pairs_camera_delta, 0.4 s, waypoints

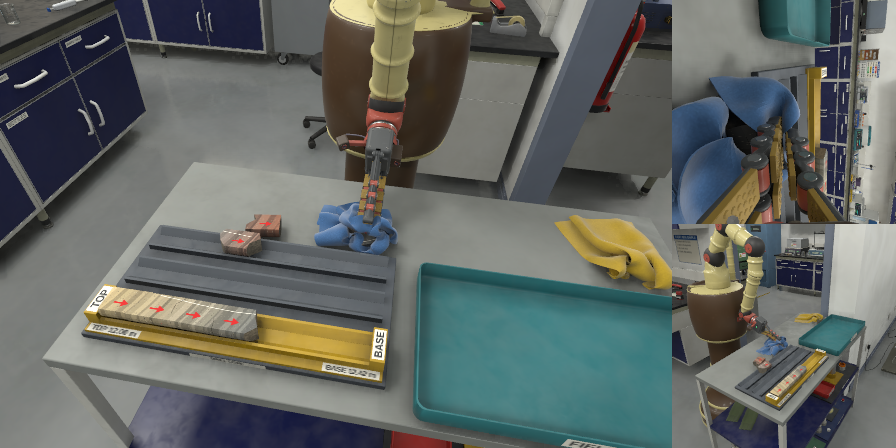R 63 -14 796, -17 90 -40, -5 -41 -91, 2. Base. Camera 583, 3 -74 -67

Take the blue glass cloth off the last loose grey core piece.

position x=-2 y=+8 z=-7 rotation rx=+0.2 ry=+0.0 rz=+0.0 grip=-2 | base forward=+0 left=+0 turn_left=+0.0
